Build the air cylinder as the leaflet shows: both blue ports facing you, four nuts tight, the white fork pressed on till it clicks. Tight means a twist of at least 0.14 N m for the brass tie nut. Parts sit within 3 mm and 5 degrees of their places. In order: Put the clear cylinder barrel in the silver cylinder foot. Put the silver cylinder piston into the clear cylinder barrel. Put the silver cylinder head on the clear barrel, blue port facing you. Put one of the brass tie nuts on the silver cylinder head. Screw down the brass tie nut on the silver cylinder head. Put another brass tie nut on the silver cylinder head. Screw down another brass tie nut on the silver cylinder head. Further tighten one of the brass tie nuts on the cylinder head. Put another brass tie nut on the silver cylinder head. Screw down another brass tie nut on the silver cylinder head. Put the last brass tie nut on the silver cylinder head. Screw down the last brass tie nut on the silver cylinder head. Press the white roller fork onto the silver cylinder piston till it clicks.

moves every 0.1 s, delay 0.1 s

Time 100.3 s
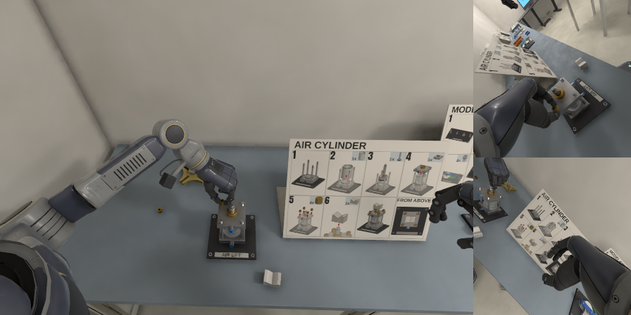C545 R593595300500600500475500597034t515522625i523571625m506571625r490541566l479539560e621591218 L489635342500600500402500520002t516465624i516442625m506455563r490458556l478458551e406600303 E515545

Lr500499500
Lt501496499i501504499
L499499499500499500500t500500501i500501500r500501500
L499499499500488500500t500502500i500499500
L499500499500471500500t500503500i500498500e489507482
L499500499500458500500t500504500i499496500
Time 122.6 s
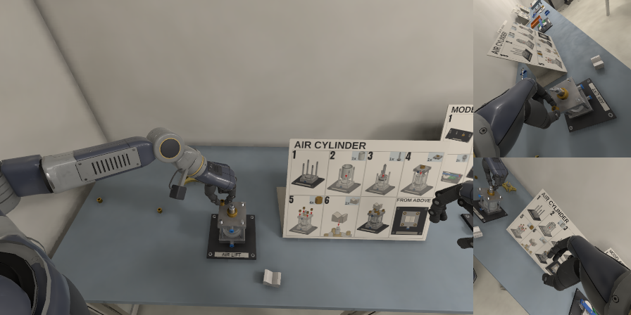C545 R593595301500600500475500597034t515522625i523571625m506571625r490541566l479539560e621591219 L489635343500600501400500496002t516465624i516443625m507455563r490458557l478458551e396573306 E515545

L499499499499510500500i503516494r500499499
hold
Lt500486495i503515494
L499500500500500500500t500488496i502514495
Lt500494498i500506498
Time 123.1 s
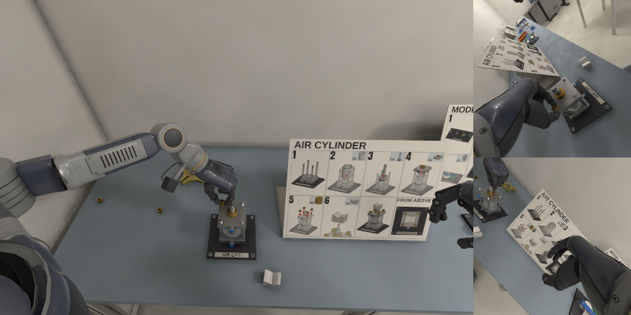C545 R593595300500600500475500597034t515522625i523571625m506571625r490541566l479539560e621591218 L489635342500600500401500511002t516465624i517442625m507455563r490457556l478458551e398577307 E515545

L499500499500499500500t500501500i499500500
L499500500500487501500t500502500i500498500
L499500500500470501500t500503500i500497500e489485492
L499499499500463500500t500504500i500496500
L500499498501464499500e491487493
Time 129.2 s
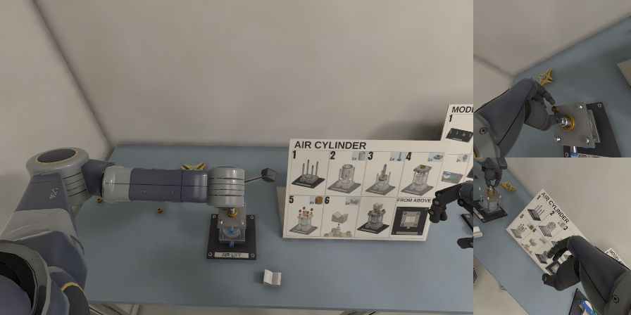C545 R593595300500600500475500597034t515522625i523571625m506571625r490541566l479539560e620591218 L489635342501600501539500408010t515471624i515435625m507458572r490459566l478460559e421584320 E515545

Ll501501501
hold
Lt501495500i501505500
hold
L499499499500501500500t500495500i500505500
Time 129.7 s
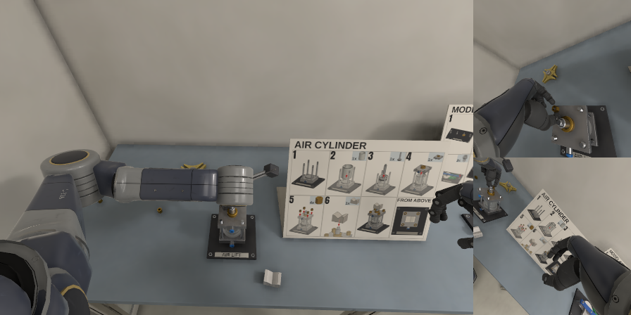C545 R593595300500600500475500597034t515522625i523571625m506571625r490541566l479539560e621591218 L489635342500600500545500411010t515471624i515436625m506457574r490460566l479461560e423585321 E515545

L499499499500502500500
L499500499500506500500t501489496i502511496m500500499r500500498l500499499
L499500499500517500500t502479492i504520492m500500497r500500497l500500497
L499500500500529500500t502477491i504523490e471483491
L499499500500541500500t502477491m500500497r500500497l501500497
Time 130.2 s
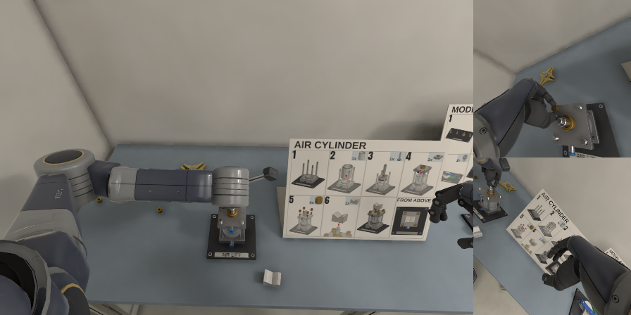C545 R593595300500600500475500597034t515522625i523571625m506571625r490541566l479539560e620591218 L489635342500600500533500406001t515465624i517442625m506456573r490460565l479461559e419584320 E515545

L499499500500550500500t504477490m501500497r500500497l501499497e453474475
L500499499500553500500t506479491i499519491m501500497
L499499499500551500500t508480492i499517492m500500497r500500497l500500498e466465476
L500499499500542499500t509482493m500500497r500500497l500500498
Re500500501 L501498500500534498500t507486495i491508496m500500497l500500498e492463494
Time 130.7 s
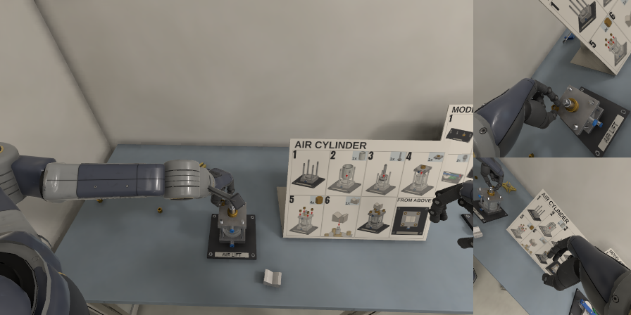C545 R594595301500600500475500597034t515522625i523571625m506571625r490541566l479539560e621591219 L489636342498600499448499415000t510461622i527449623m507456568r490460560l479460554e399569309 E515545

L499499503500530499500i497509496m500500497r500499498l500499498e502454501
L498499505501528500500t506487496m500500497
L497499505501525500500t505487496i500510496m500499498r499499499l500499499
L497499505501523500500t503487496i500509496r499499499l500499499e495517497
L497499504500524500500t501488496i500508497m500499499e490543494
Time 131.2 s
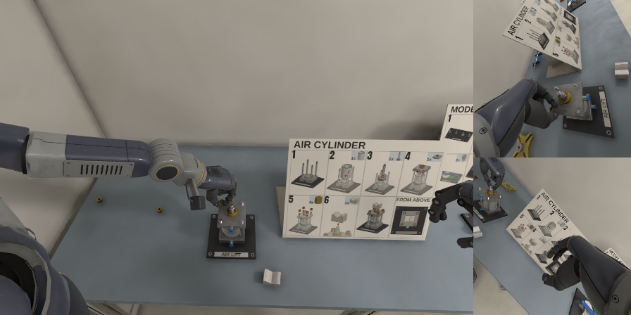C545 R593595301500600500475500597034t515522625i523571625m506571625r490541566l479539560e620591219 L489635342499600500410499457000t514464623i518446624m506456564r490459557l479459552e398551309 E515545

L497500504500527500500t500488496i501508497r500499499l500499499e496547497
L498500504500531499500t498489496i501509496r500499499e505537503
L498499503500524499500t497489496i501510496
Lt496488496i501511495r500499499
L500499503500502500500t496486495i501514494
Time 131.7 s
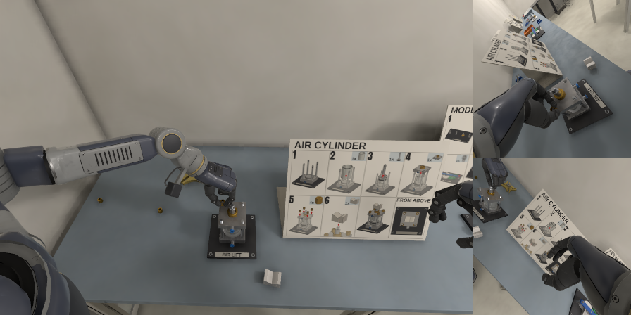C545 R594595301500600500475500597034t515522625i523571625m506571625r490541566l479539560e621591219 L489636342500600500400500504000t516463623i517444624m507455563r490458556l478458551e398569308 E515545

Lt496484494i502515493
L499499504t497485494i502514494
Lt499493498i501506498
Lt501500500i500499500
Lt501502500i500498500
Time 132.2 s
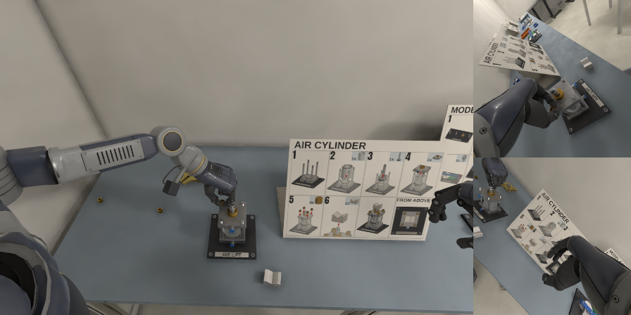C545 R594595301500600500475500597034t515522625i523571625m506571625r490541566l479539560e621591219 L489636342500600499400500506000t515464624i516445624m507455563r490457556l478458551e398570309 E515545

Lt500503500i500497500
Lt499504500i500497500
Lt498505500i499495500m500500502r500501502l500501501
Lt498506500i499494500m500501507r500502506l501502505
Lt499504500i499494501m500500506r500501505l500502504
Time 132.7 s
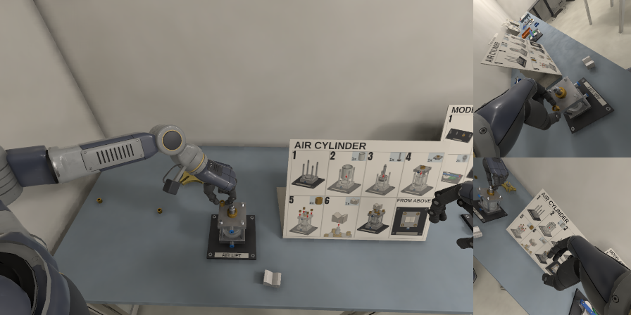C545 R593595301500600500475500597034t515522625i523571625m506571625r490541566l479539560e621591218 L489635342500600500400500506007t516469624i516439625m507455563r490458556l478458551e398570308 E515545

Li499497501m500500503r500501503l501502504
Lm500502504r500500502l500501504
L500500499m500501505r500500502l501501504
Lm500501504r500500502l500500503
Lr500500502
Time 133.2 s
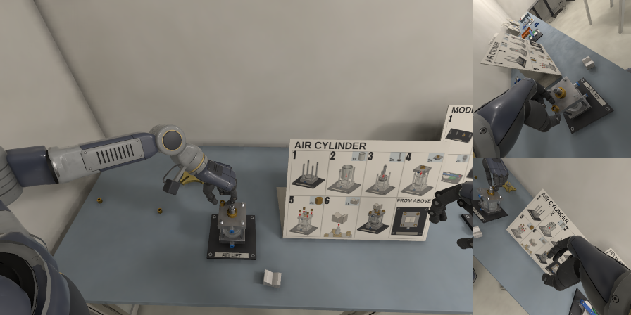C545 R593595300500600500475500597034t515522625i523571625m506571625r490541566l479539560e621591218 L489635342500600500400500506013t515473624i515433626m507458571r490459562l479461558e398570308 E515545

Lm500499502r500500502l500500501
Lt500499500i500502500r500500503
Lt500498500i501504499
L499500499500499500500t500500501i500502500
L499500499500489500500t500497500i500504499
L500499499500476500500t499500500i500499500e493475496
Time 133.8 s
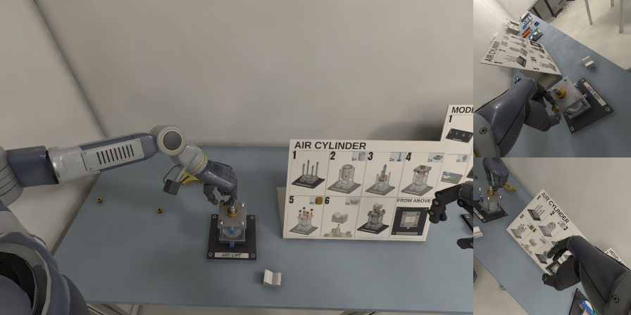C545 R593595300500600500475500597034t515522625i523571625m506571625r490541566l479539560e621591218 L489636342500600500400500499011t515472625i515436625m507456574r490459566l478461560e397569307 E515545

L499499499501468501500t500499500i500499500
L499499499501469501500e505456504
L500499498500473499500e506472503
L501500498499475499500e500501500
L500500498499475499500e494528496
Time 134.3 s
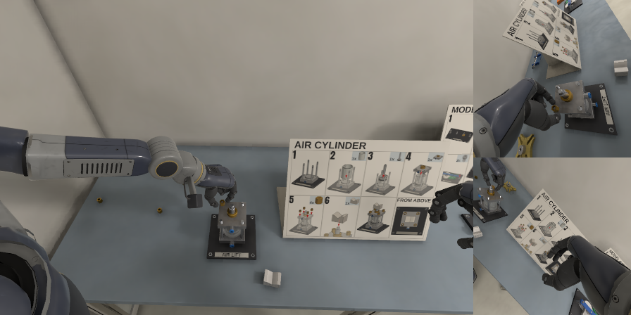C545 R593594301500600500475500597034t515522625i523571625m506571625r490541566l479539560e621591219 L489635342499600499414499448011t515471625i515436625m507456574r490459566l478461560e397554308 E515545

L499500499500468500500e492558492
L498499500501459500500e503567496
L498498502502466500500
L500498501501484500500
hold
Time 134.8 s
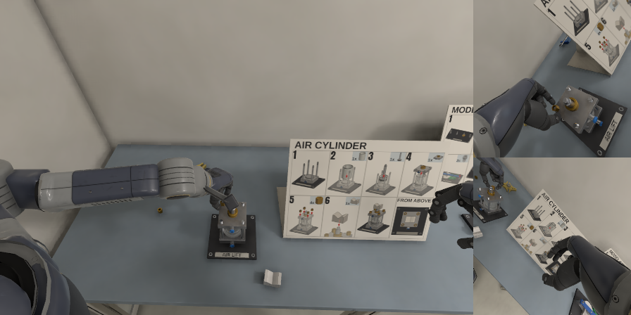C545 R593595300500600500475500597034t515522625i523571625m506571625r490541566l479539560e621591219 L489635342501600500452501412011t515471625i515436625m507456574r490459566l478461560e397577306 E515545

hold
L499500499500498500500
L499500499500488500500
L499500499500477500500
L500500499500472500500
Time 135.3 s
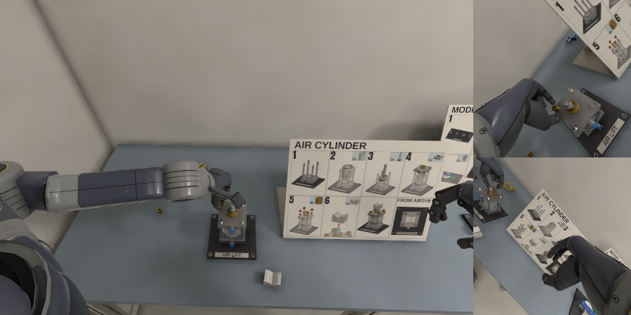C545 R593595300500600500475500597034t515522625i523571625m506571625r490541566l479539560e621591219 L489635343501600500469500405011t515471625i515436625m507456574r490459566l478461560e401581308 E515545

L500500498500473501500e526514517
L500500499500483501500
hold
L499499499500499500500
hold
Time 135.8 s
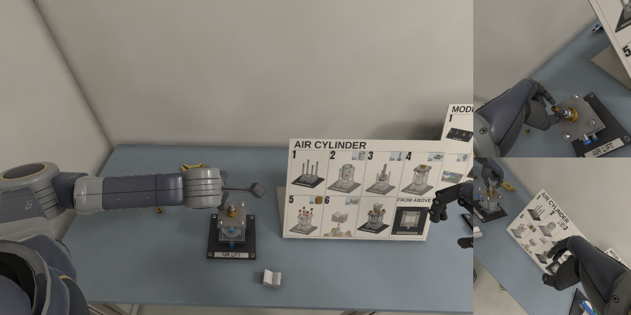C545 R593595300500600500475500597034t515522625i523571625m506571625r490541566l479539560e620591219 L489635342500600500495500400011t515471625i515436625m507456574r490459566l478461560e408585312 E515545

Lt500495500i500503500
Li500504500
Lt500495500i500504500
L499500499500502500500t500496500i500504500
L499500499500505500500t500495499i500504499
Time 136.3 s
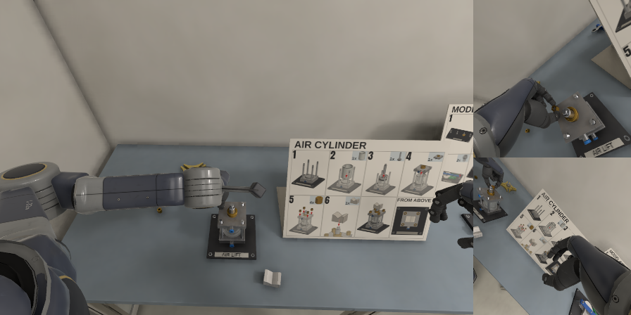C545 R593595300500600500475500597034t515522625i523571625m506571625r490541566l479539560e621591219 L489635342500600500495500400004t515467625i516439625m507456574r490459566l478461560e408585313 E515545

L499500499500515500500t501486495i502513495m500500497r500500498l501499498
L499500500500526500500t502478491i504521491r500500497e477484487
L499500500500537500500i504519492m500500497l501500497
L500500499500545500500t502477490i504520491m500500497r500500497l501500497e474467484
L500499499500542499500i502521491m500500497r500500497e482458491
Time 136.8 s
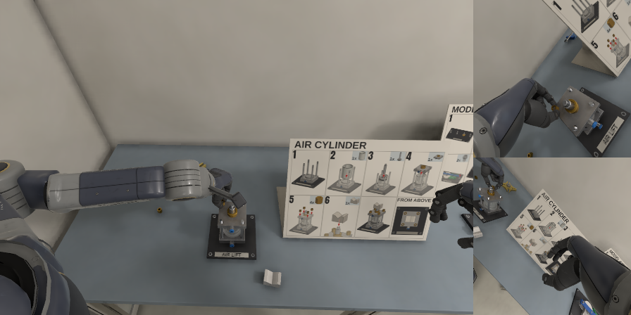C545 R593595300500600500475500597034t515522625i523571625m506571625r490541566l479539560e621591219 L489636342499600499451499413000t515464624i518442625m507456571r490459563l479461557e400579308 E515545

L500499499500534499500m500500497l500500498e492456499
L501499499500530499500t509479492i495519491m500500497r500500497l500500498
L502498499500530499500t509483494i491511495m500500497l500500498
L501497500501529499500t510486495i493510495m500500497r500500497l500499498e500504500
L499498503501529500500t512485495m500500497r500499497l500499498e499528498
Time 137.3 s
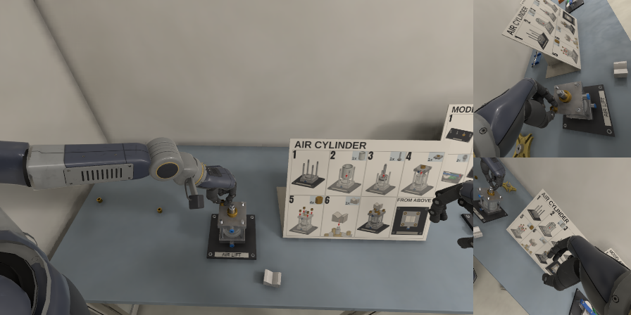C545 R593595301500600500475500597034t515522625i523571625m506571625r490541566l479539560e621591219 L489636342500600499409499459000t505462622i518445624m507456567r490460559l479460554e395560306 E515545

L498499503500530500500t509487497i500510496m500500497e503541499
L499500502500535500500t507491498i500507498l500499499
L499500501500542500500t503492498i500506498m500499498r499499499l500499499
L499500500500544500500t502492498i501506498m500499499e525512521
Re501498498 L500500499500540500500t500493498m500499501r499499500
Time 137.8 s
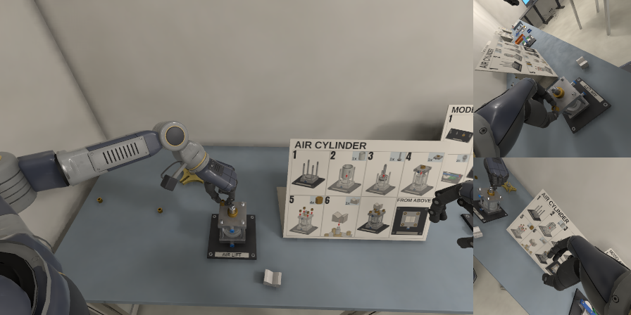C545 R593595301500600500475500597034t515522625i523571625m506571625r490541566l479539560e621591219 L489635342500600500405500532002t512465624i516441625m507455563r490458556l478459551e402576311 E515545

L500500499500527500500m500500502l500500501
L499500499500512501500t500491497
L499500499t499490497i501509497m499500500
Lt499489497i501510497m500500499r500499499l500500499
Li501511496
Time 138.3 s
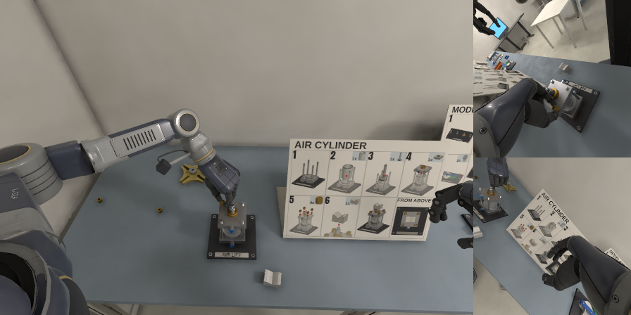C545 R593595300500600500475500597034t515522625i523571625m506571625r490541566l479539560e621590218 L489635342500600501416500554001t512464624i517442625m506455564r490458557l478459552e407576315 E515545

Lt500495498i501505498l500500499
L500500499499499500500t501500500i500499500m500500501r500501501l500500501
L499500499500485500500t501502500i500498500r500501501
L499500499500463501500t500503500i499497500e475497480
L499500498500454500500t500504500i500496500
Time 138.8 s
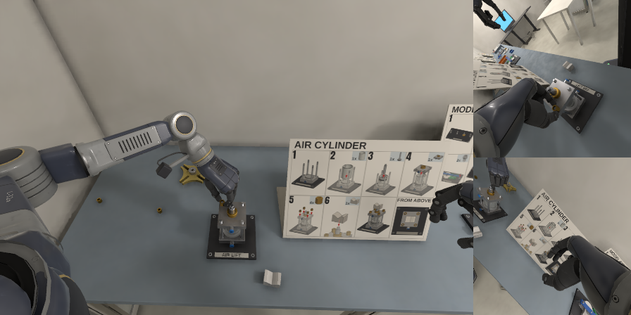C545 R593595300500600499475500597034t515522625i523571625m506571625r490541566l479539560e621590218 L489635342500600500408500539004t512466624i517440625m507455564r490458557l477459552e405577313 E515545

L498499498500457500500t500504500i500496500e478480483
L499500498500461500500t501503500i500498500m500500501r500500501l501500501e486470491
L500500499500464500500t502502500i499499500m500501505r500502503
L500500499500467499500m500501507r500502506l501502503e496482497
L500499498500469499500t502501500i499499500m500502505l500501503e496506495
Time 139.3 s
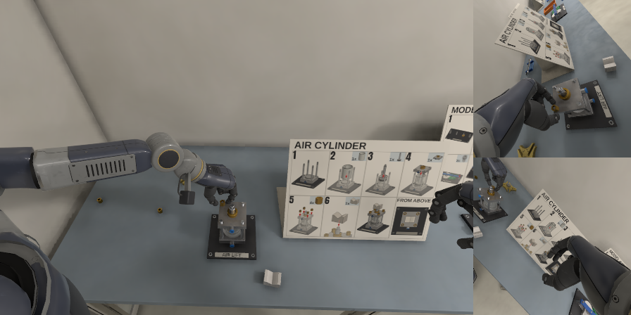C545 R593595301500600500475500597034t515522625i523571625m506571625r490541566l479539560e621591218 L489636343499600500406499465010t513471624i516436625m507456567r490459559l478459553e395565306 E515545

L500499498500468499500m500501504r500500504e498535492
L500499499500462500500m500500502r500500502l500500502e505561491
L499499500501456500500m499500502r500500502
L499499501501450500500m499499502r500500502l501500502
L499499501500447501500
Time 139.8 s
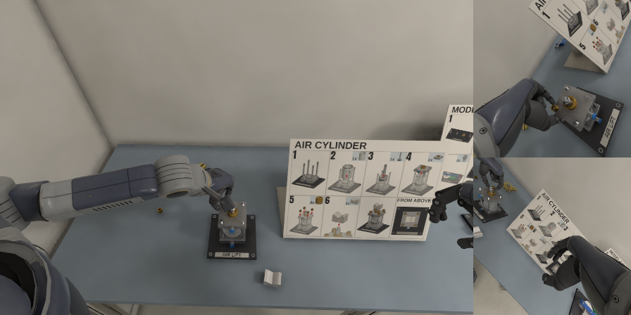C545 R593595301500600500475500597034t515522625i523571625m506571625r490541566l479539560e621591218 L489635342501600500452500412011t514471624i516435625m506457573r490460565l478460557e397584302 E515545

L500499500500461501500l500500502
L500500499501483501500
hold
Ll501501501
hold
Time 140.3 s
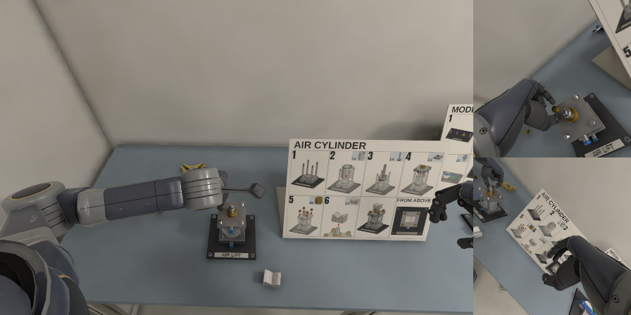C545 R593595300500600500475500597034t515522625i523571625m506571625r490541566l479539560e621591218 L489635342500600501495501400011t515471624i516435625m506456574r490460566l478460559e409594308 E515545

hold
Lt501495500i500504500
hold
L499500499500501500500i500504500
L499500499500504500500t500496500i500505500
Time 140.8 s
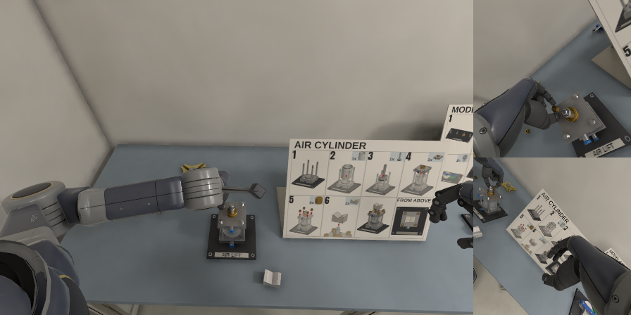C545 R593595300500600500475500597034t515522625i523571625m506571625r490541566l479539560e621591218 L489635342500600500494500400006t515467624i516438625m506456574r490460566l479461559e409594309 E515545

L499499499500515500500t501493498i501507498
L499499500500527500500t502481493i503518493m500500497r500500497l500500498e474484487
L499500500500538500500t503475489i505524489
L499500499499546500500t502476490i504521490r500500497l501500497
L499500499499545500500t502476489i505523489m500500497r500500497l501499497e478458494
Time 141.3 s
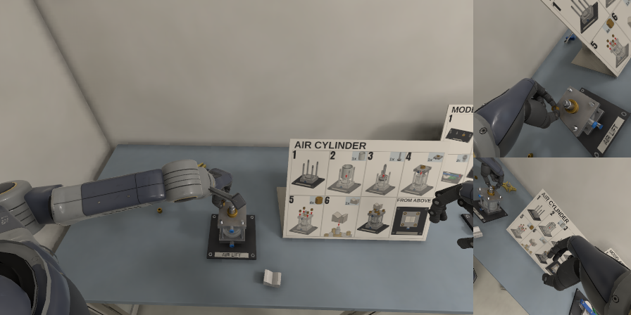C545 R593595301500600500475500597034t515522625i523571625m506571625r490541566l479539560e621591218 L489636342499600500442499419000t516464623i516442625m506456571r490460563l479461557e397584303 E515545

L500499499500539499500m500500497
L500499499500536499500t501477490r500500497l500500498
L499499499500535499500i504522489m500500497r500500497l500500498
L499499500500534499500
L500499500500535500500t502479491i504521490m500500497r500499497l500499498
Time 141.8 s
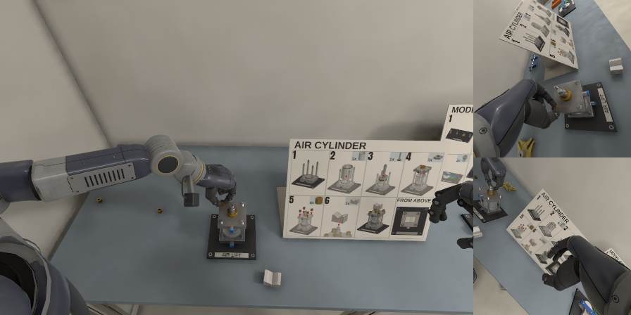C545 R593595300500600500475500597034t515522625i523571625m506571625r490541566l479539560e621591218 L489636342499600500403499474000t515464623i518442624m506456567r490460559l479460554e394573304 E515545

L500499499500540500500
L500500499500545500500t504477490i501522489m500500497l500499498
L500499499500543500500
L499499499500538500500t504475489i503523489m500499497r500499499l500499499
L500499499500524500500
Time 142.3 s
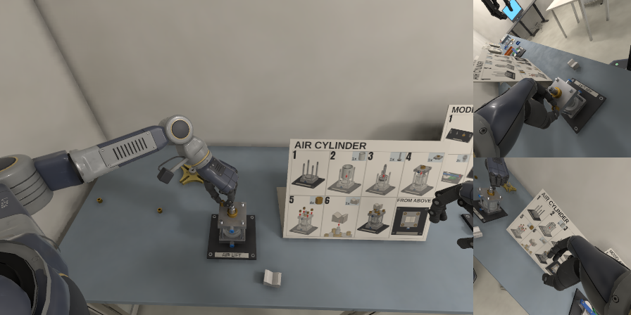C545 R593595300500600500475500597034t515522625i523571625m506571625r490541566l479539560e621591218 L489636342500600500409500541000t514464623i518442624m506456564r490459557l478459551e403579311 E515545

L500499499500509500500
L499499499t504475489r499498499
hold
Lt504479492i504519492
Lt501491497i501508497r500501500
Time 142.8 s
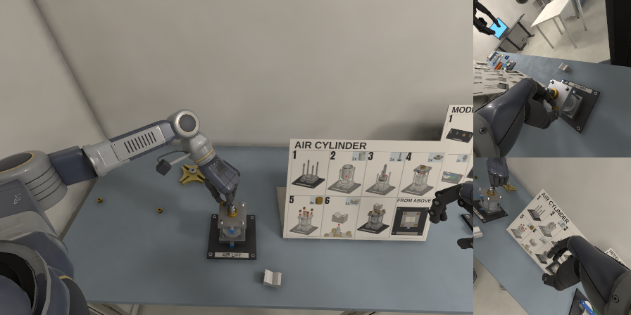C545 R593595300500600500475500597034t515522625i523571625m506571625r490541566l479539560e621591218 L489636342500600500416500554000t515464623i517442624m506455562r490457556l478458551e407580314 E515545

L500499499500498501500t500501500i499500500
L499499498500482501500t500502500i495498500e488496492
L499500499500462500500t501503500i499497500
L499500499500455499500i499498500e472495476
L499499499501457499500
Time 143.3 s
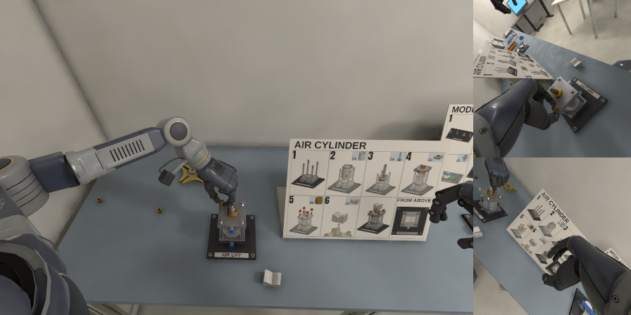C545 R593595300500600500475500597034t515522625i523571625m506571625r490541566l479539560e621591218 L489636342499600500402500520006t514467624i516439625m506455562r490458556l478458551e402579310 E515545

L499499499501459500500
L500500498500462500500e489488491
L500500498499464499500t500501500m500500501r500500501e495511490
L500500498500462499500t500502500m500500502r500501503l500501501e501540486
L500499499500458500500t500503500i500498500m500501507r500501504l501502505e514563485
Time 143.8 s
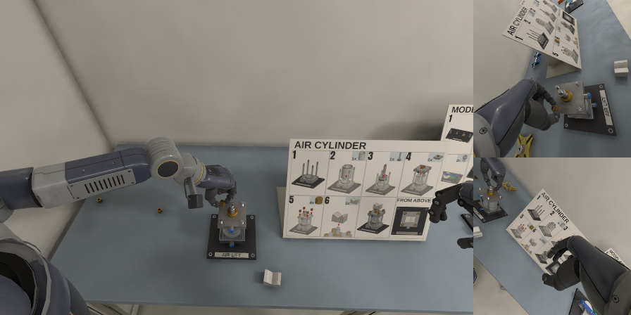C545 R593595300500600500475500597034t515522625i523571625m506571625r490541566l479539560e621591218 L489636342500600500418500443007t515469624i516438625m506455563r490459557l478458551e394582300 E515545

L499499501500454500500t500502501l500501504e525560492
L499499501500450501500m500503505r500501506l501502504
L499499500501451501500t500501501i499499501m500501504l501502503
L499500499501469501500m500501504r500500504l501501503
L499500499500489501500m500500502r500500502
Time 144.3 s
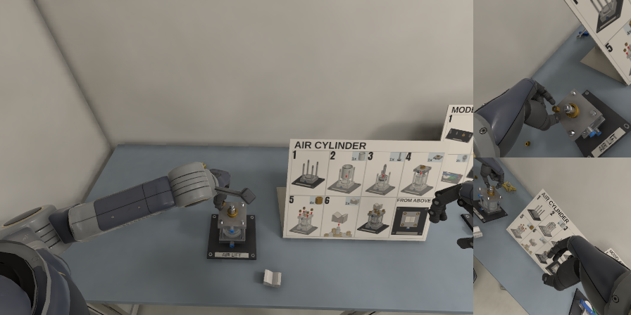C545 R593595301500600500475500597034t515522625i523571625m506571625r490541566l479539560e621591218 L489635342501600500480500402010t515471625i515435625m506458570r490460564l479462557e406602300 E515545

L498500499500498501500m500500502r500500502
Lm500499502l500500501
hold
Ll500500501
hold
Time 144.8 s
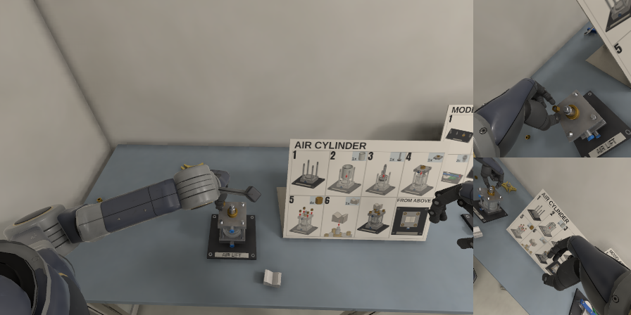C545 R593595300500600500475500597034t515522625i523571625m506571625r490541566l479539560e621591218 L489635342500600500485500401011t515471625i515435626m506457574r490460566l479461559e409604302 E515545

L499493499t500503500i500497500
L497479499
L486475502500498500500e493489504
L467483506500496500500e479490488
L453492509500495500500e470495472
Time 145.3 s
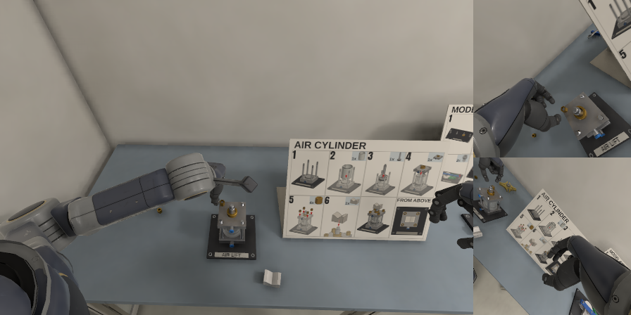C545 R593595300500600500475500597034t515522625i523571625m506571625r490541566l479539560e621591218 L484628343500600500487500401015t514474625i515433626m506457574r490460566l478461559e408601303 E515545

L447497509500494500500e469498464
L447499509500493500500e473498463
L448500510500493500500e477497463
L448500510500494500500e480497464
L448500510500494500500e484497466
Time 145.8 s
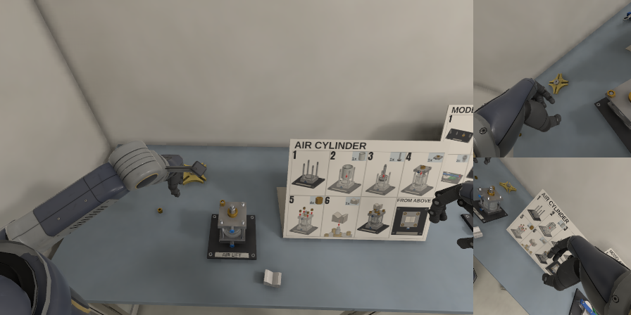C545 R593595301500600500475500597034t515522625i523571625m506571625r490541566l479539560e621591218 L457627349500600500499500400015t514474625i515433626m506457574r490460566l478461559e393599285 E515545

L447499510500493500500e487496470
L447499509500493500500e490495473
L448500509500494500500e492495476
L448500510500494501500e493495480
L448499510500493501500e494495484
